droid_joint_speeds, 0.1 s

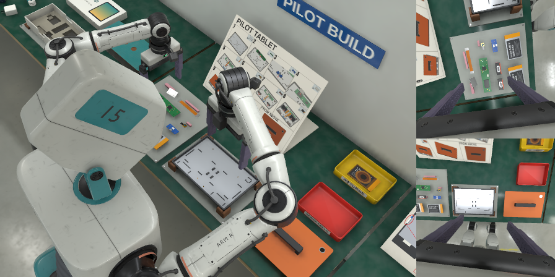R joints 110 9 -85 80 -71 102 -106, 440 3 270, 0 0 -100, 0 -100 0, 128. L joints 87 62 -82 80 88 -95 -67, 503 432 112, 0 0 -100, -100 -8 0, 128. Torso joints 355. Base. Camera -70 -549 1313, 37 47 -80, 80 -60 3

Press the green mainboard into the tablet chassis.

[0.00, 0.00, 0.00, 0.00, 0.00, 0.00, 0.00, 0.00, 0.00, 0.00, 0.00, 0.00, 0.00, 0.00, 0.00, 0.00, 0.000, 0.000, 0.000, 0.00]
